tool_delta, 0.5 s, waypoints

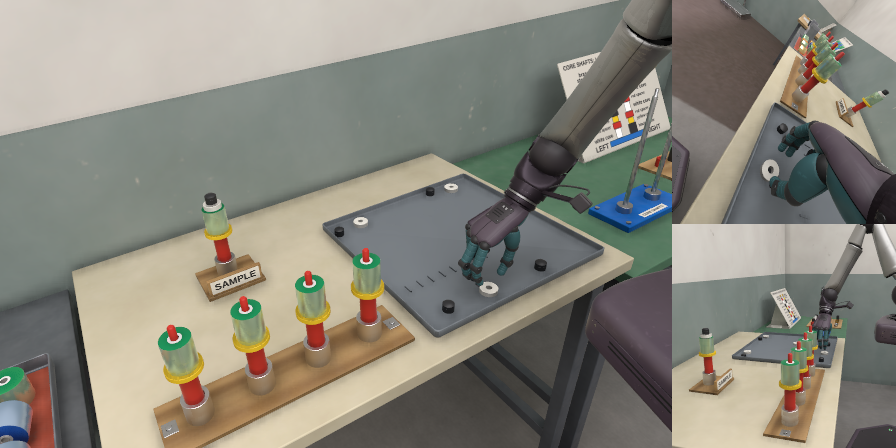R 242 580 717, -1 100 0, -93 -1 -37, 38, tips 15 22 124, 24 76 125, 6 76 124, -10 40 65, -21 39 59. Base. Camera 628, -4 53 84, 100 7 0

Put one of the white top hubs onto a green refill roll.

R501498530500500500504t499496501i500500500m500500500r500500500l500500500 B500500500
